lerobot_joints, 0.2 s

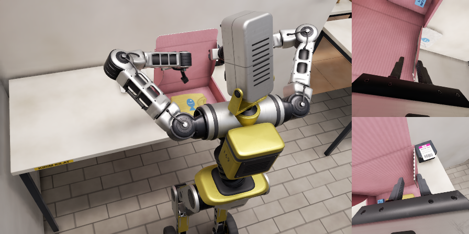R joints 121 30 -117 118 -119 69 99, 508 -100 259, 72 -3 -70, -5 -100 0, 35. L joints 120 38 -116 124 -121 75 100, 491 146 258, 71 10 -70, -14 99 0, 34. Torso joints 415. Base. Camera -539 495 1196, 59 -25 -77, -28 -95 9
{"right_j1.pos": 121.1, "right_j2.pos": 30.0, "right_j3.pos": -116.9, "right_j4.pos": 117.9, "right_j5.pos": -119.1, "right_j6.pos": 69.3, "right_j7.pos": 98.8, "right_grip.pos": 31, "left_j1.pos": 120.3, "left_j2.pos": 37.8, "left_j3.pos": -115.9, "left_j4.pos": 123.8, "left_j5.pos": -121.0, "left_j6.pos": 75.1, "left_j7.pos": 100.1, "left_grip.pos": 31, "t1.pos": 414.6, "forward.pos": 0.0, "left.pos": 0.0, "turn_left.pos": 0.0}

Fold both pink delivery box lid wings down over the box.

{"right_j1.pos": 122.5, "right_j2.pos": 33.4, "right_j3.pos": -118.6, "right_j4.pos": 120.3, "right_j5.pos": -120.0, "right_j6.pos": 66.4, "right_j7.pos": 96.5, "right_grip.pos": 31, "left_j1.pos": 120.9, "left_j2.pos": 41.3, "left_j3.pos": -116.6, "left_j4.pos": 125.8, "left_j5.pos": -122.0, "left_j6.pos": 73.3, "left_j7.pos": 97.3, "left_grip.pos": 31, "t1.pos": 414.9, "forward.pos": 0.0, "left.pos": 0.0, "turn_left.pos": 0.0}
